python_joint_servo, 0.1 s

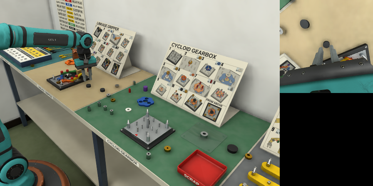R joints 14 -7 112 0 74 -70, 564 -123 906, 0 0 -100, -83 56 0, 22. Base. Camera -370 -927 1498, 77 39 -50, 45 -89 0
arm.servo_j([0.240, -0.117, 1.962, -0.002, 1.295, -1.214])
arm.gripper.move(0.022)
base.move(0.000, 0.000, 0.000)

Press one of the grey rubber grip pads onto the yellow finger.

arm.servo_j([0.239, -0.113, 1.975, -0.002, 1.279, -1.213])
arm.gripper.move(0.040)
